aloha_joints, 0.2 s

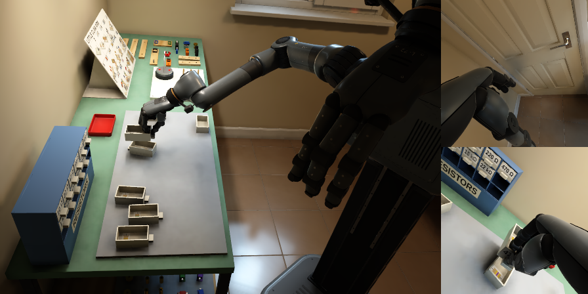R joints -40 70 16 103 36 -35 53, 413 -655 117, 12 -8 -99, 82 -55 14, 0, tips 16 40 123, 24 54 124, 6 53 124, -13 41 60. L joints 106 52 -58 91 80 -98 61, 604 59 581, 0 0 -100, -100 0 0, 96, tips 17 13 122, 29 -106 123, 6 -107 125, -18 -107 121. Torso joints 701. Camera 923 182 812, -57 -55 -61, -75 65 11
[1.855, 0.902, -1.014, 1.581, 1.404, -1.709, 1.057, 1.00, 0.017, 0.013, 0.122, 0.029, -0.106, 0.123, 0.006, -0.107, 0.125, -0.018, -0.107, 0.121, -0.703, 1.224, 0.282, 1.804, 0.620, -0.617, 0.925, 0.00, 0.016, 0.040, 0.123, 0.024, 0.054, 0.124, 0.006, 0.053, 0.124, -0.013, 0.041, 0.060, 0.701]

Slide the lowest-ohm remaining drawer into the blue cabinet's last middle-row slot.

[1.854, 0.903, -1.014, 1.580, 1.405, -1.709, 1.057, 1.00, 0.017, 0.013, 0.122, 0.029, -0.106, 0.123, 0.006, -0.107, 0.125, -0.018, -0.107, 0.121, -0.539, 1.240, 0.177, 1.803, 0.552, -0.692, 0.996, 0.00, 0.022, 0.073, 0.106, 0.022, 0.035, 0.115, 0.006, 0.037, 0.114, -0.013, 0.042, 0.057, 0.701]
